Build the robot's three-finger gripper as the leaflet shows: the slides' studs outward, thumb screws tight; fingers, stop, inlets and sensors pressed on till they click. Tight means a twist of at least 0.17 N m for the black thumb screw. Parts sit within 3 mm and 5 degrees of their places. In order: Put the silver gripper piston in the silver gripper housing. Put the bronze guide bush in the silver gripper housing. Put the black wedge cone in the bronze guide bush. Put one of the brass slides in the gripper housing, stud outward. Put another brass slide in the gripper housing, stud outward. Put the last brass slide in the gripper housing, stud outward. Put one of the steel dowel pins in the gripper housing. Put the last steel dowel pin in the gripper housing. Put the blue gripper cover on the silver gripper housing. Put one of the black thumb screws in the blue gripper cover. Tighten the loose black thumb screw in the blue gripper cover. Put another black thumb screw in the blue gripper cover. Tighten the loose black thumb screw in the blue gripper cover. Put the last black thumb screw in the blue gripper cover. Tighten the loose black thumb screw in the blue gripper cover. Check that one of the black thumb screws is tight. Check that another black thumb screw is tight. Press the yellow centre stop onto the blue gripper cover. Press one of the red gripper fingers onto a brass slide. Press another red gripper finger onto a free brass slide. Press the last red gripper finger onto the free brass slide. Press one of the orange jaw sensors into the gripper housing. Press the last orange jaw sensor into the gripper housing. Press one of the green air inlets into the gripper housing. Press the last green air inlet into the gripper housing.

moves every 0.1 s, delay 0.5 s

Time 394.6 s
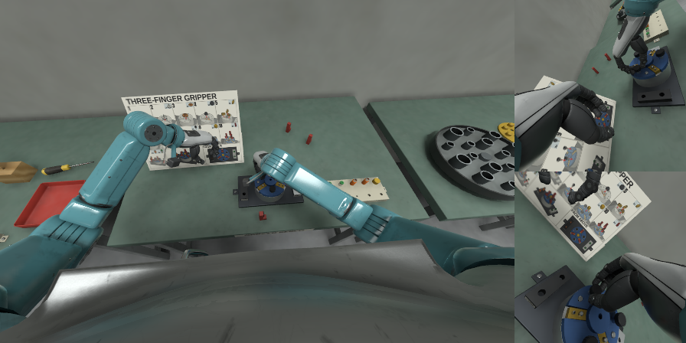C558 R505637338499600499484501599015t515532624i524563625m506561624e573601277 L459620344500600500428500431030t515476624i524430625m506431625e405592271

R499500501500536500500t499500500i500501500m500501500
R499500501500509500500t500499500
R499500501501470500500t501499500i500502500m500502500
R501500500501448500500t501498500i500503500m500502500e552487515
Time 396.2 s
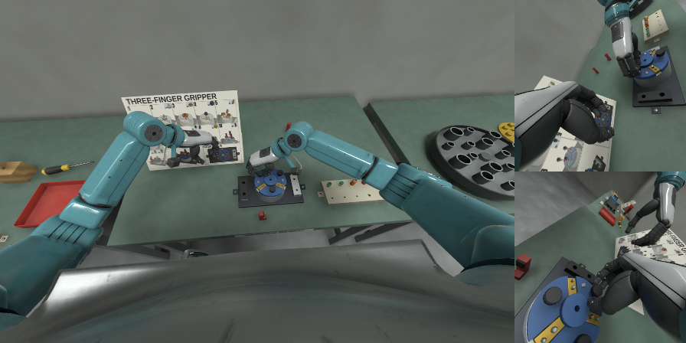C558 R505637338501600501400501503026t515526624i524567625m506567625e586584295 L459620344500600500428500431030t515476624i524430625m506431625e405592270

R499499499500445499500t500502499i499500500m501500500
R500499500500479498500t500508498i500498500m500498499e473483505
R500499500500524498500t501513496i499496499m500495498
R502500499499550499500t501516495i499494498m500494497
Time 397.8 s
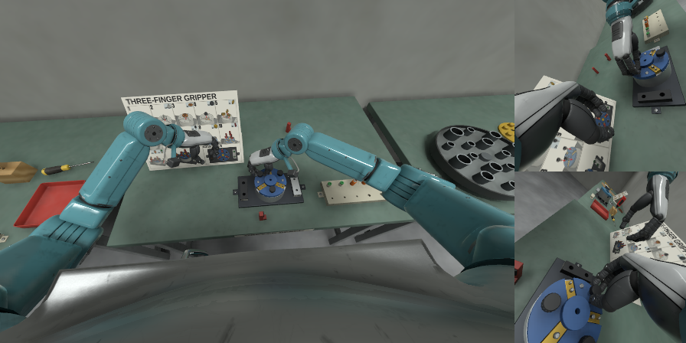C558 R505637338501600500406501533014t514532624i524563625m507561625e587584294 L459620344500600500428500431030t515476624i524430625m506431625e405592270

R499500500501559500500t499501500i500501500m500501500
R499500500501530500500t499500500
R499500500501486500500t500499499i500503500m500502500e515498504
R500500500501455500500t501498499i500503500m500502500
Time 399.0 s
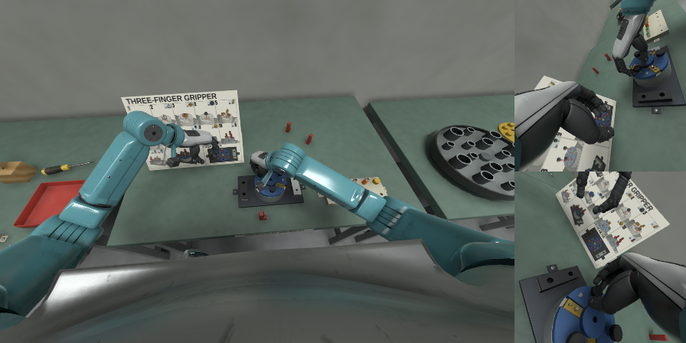C558 R505637337501600500438501579024t514527624i523567625m506566625e580598281 L459619344500600500428500431030t515476624i524430625m506431625e405592271

R499499500500443500500
R499499500499442500500t500504500i500496500m500496500
R499499500499442500500
R499499500500442499500i500496500m500496500
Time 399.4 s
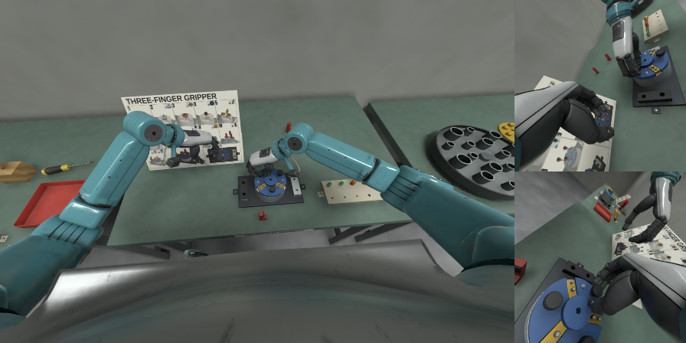C558 R505637338501600500401501510025t514527624i523567625m506567625e587585294 L459619344500600500428500431030t515476624i524430625m506431625e405592270

R499500499500442499500t500503500i500497500m500497500
R500499499500463499500i500499500m500499500e454477506
R500499500500507499500t501510497i499496498m500496498
R501500500500542499500t502517494i499493497m499494497
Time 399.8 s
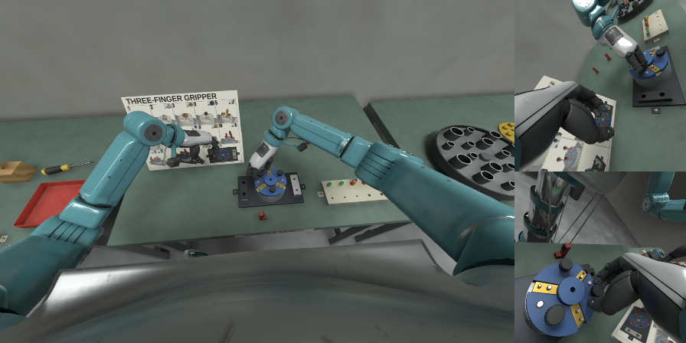C558 R505636338500600501425500434023t515528624i523566625m506565625e571577305 L459619344500600500428500431030t515476624i524430625m506431625e405591270

R502500499500556500500i499492497e568519493
R501500499500558500500t503516495i499491498m500493498
R500500499499559500500m500493497
R500499499499559501500
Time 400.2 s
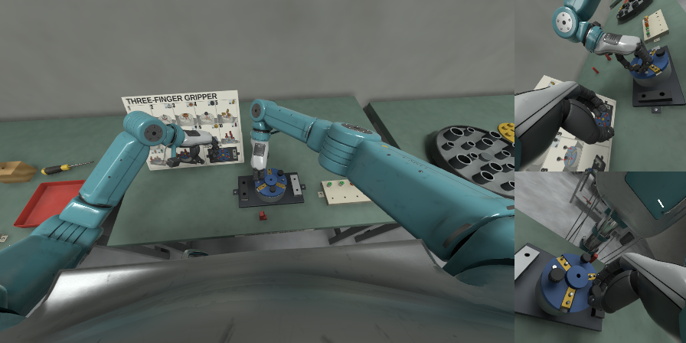C558 R505636338499600501476500403018t515530624i524563625m506562625e548568310 L459620344500600500428500431030t515476624i524430625m506431625e405592270

R500500498500558501500e540523470
R499500498500557501500t504514496i499493498m500495498e522538460
R500500499500557501500t505513497e508541458
R500500499500557501500t505512497i499494498m500496499
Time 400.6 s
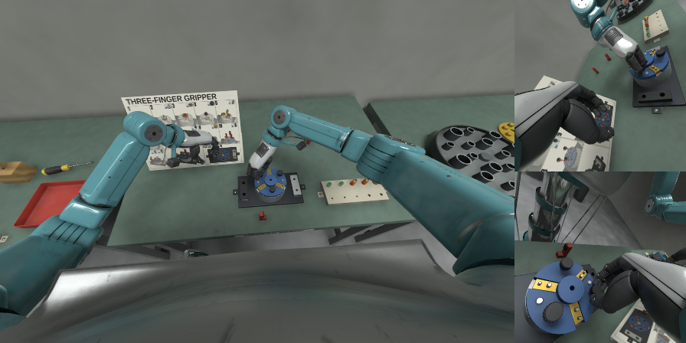C558 R505637338501600501415501448014t514532623i524562625m506561624e571574307 L459620344500600500428500431030t515476624i524430625m506431625e405592270

R499500499501557501500t505510497i499495498
R499500499501558500500t505509497
R499500500501559500500t505508498m500497499
R499500500501551500500
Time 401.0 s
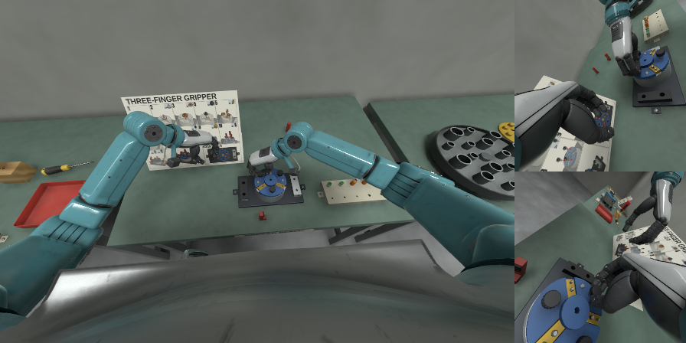C558 R505636338501600500404501527014t513532623i524561625m506560624e586583295 L459620344500600500428500431030t515476624i524430625m506431625e405591270

R499499500501530500500t504510497m500497498
hold
hold
Rt504511497i498493498m500496499
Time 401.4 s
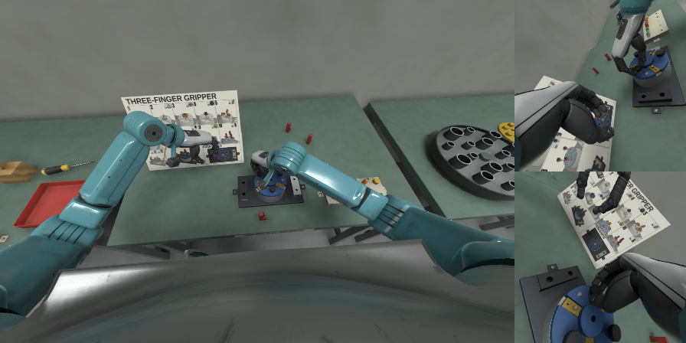C558 R505636338500600499454501589014t514532624i524562625m506561624e581597281 L459619344500600500428500431030t515476624i524430625m506431625e405591270

R499499500500502500500t503510497i499494498
R499500501500519500500t501504499i499498499m500498499
R499500501500538500500t500499500i501500500m500500499
R499500500501517500500t500499500i500502500m500502500
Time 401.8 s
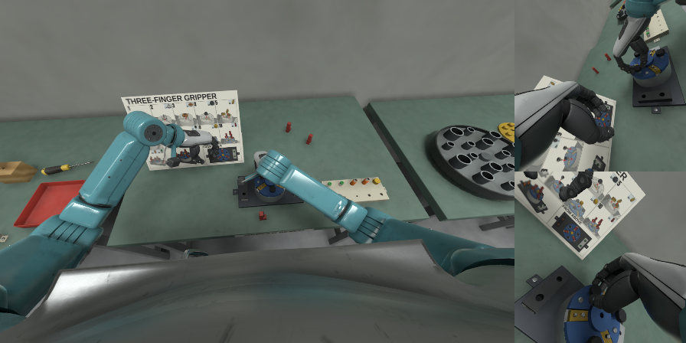C558 R505636337500600500489500599014t515532624i524562625m506560624e570602276 L459619344500600500428500431030t515476624i524430625m506431625e405591270

R499500500501477500500t501499500i500503500m500503500
R501500500500450500500t501498500i500503500m500502500
R501500500500443500500m500502500e552481520
R500500500500443500500m500501500
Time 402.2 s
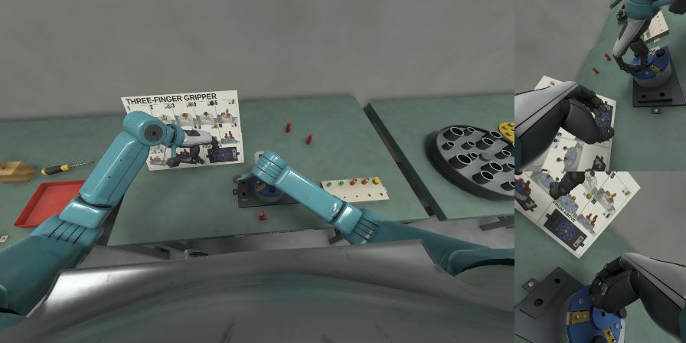C558 R505637338500600500506501600015t514531624i524562625m506560624e567603275 L459619344500600500428500431030t515476624i524430625m506431625e405592270

R500500500500443500500m500501500
R501499501499443501500t500499500i500501500m500501500
R502499502499445501500
R502499502499446501500m500501500
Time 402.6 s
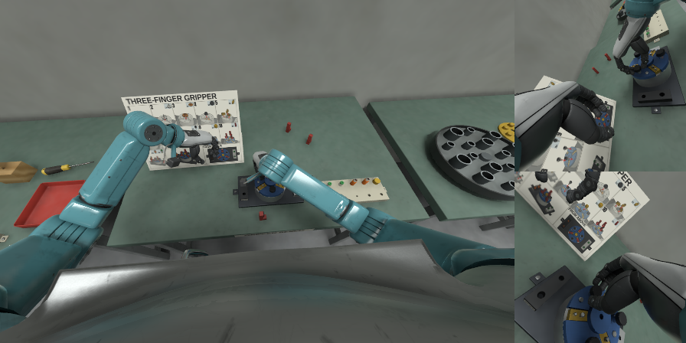C558 R505637337500600500471500596020t515529624i524565625m506563624e570602276 L459619344500600500428500431030t515476624i524430625m506431625e405592270

R500499502499445500500m500502501
R499499501499444500500t500499501
R499499501499443501500i500501501
R499499500499442501500t500504500i500497500m500496500
